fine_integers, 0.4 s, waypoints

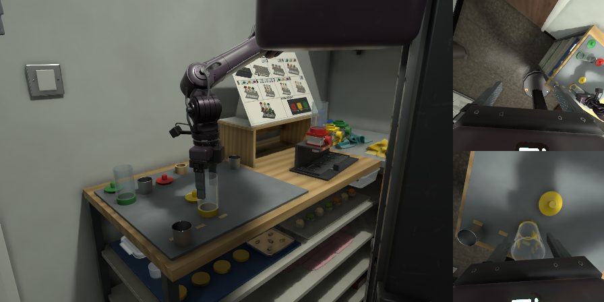R 332 -192 82, 0 0 -100, 4 -100 0, 76. L 519 203 458, 0 0 -100, 0 -100 0, 110. Base. Camera 27 487 411, 33 -90 -30, -94 -34 -1
33190,-19202,8188,31365,694,31,7568,51950,20265,45776,-31414,2,10,11000,0,0,0

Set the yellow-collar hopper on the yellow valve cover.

33163,-19165,8227,31365,685,30,4969,51972,20244,45774,-31415,0,15,11000,8,6,4
